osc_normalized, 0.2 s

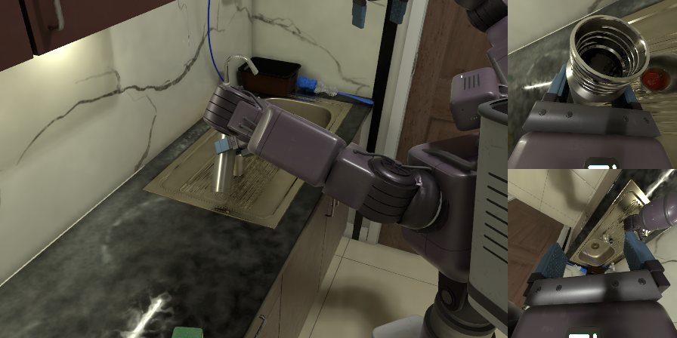R 454 72 593, 0 0 -100, 0 100 0, 94. L 712 377 155, 49 71 -50, 48 -70 -52, 64. Camera -464 730 893, 78 -30 -55, -35 -94 1

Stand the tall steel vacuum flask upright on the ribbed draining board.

[0.000, 0.000, 0.000, 0.000, 0.000, 0.000, -1.00, 0.072, 0.053, 0.012, -0.099, -0.174, 0.064, -0.14]
